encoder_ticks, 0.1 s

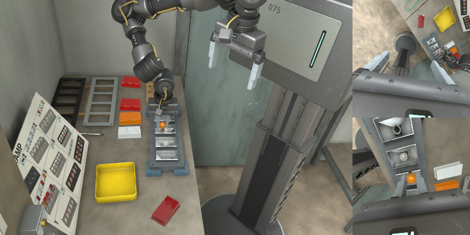R joints 42 62 -95 126 -58 -44 92, 237 -353 104, 0 0 -100, 76 -65 0, 23. L joints 138 -4 -97 118 -55 36 -139, 314 -40 541, 0 0 -100, 0 -100 0, 110. Torso joints 944. Base. Camera 890 315 967, -55 -51 -66, -71 70 6
2524,2758,972,3480,1386,1547,3091,23,3613,1999,944,3391,1424,2455,466,110,944,0,0,2048

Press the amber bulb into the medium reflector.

2577,2650,966,3459,1276,1556,3232,17,3612,1999,943,3392,1424,2454,467,110,944,0,0,2048
